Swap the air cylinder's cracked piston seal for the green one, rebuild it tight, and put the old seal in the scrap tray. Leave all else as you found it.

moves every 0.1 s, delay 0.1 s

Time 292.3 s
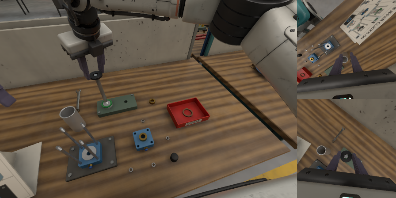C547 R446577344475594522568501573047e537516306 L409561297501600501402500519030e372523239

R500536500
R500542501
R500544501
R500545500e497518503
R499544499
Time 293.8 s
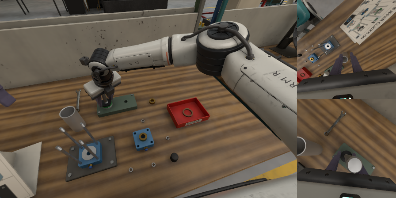C547 R446616344475594522568502573047e536534309 L409561297501600501402500519030e372523239

R501501500500500500519
hold
hold
R500501500
hold
hold
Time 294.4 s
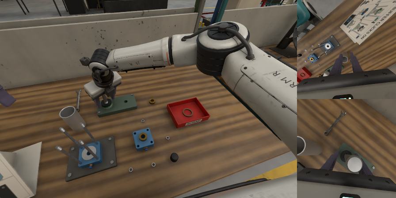C547 R446617343475594522568501573066e536534309 L409561297501600501402500519030e372523239

R501496499
R502491497
R505482496
R508471493
R510466492
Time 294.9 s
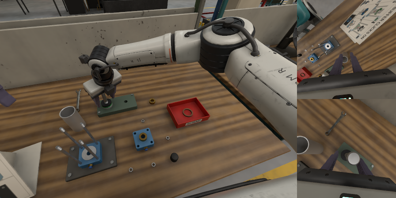C547 R447612342475594522568501573066e538531309 L409561297501600501402500519030e372523239

R512467493501501500500
R520474499502502502484
R531482506504503505500
R543490513507504507500
R551497516508505508500
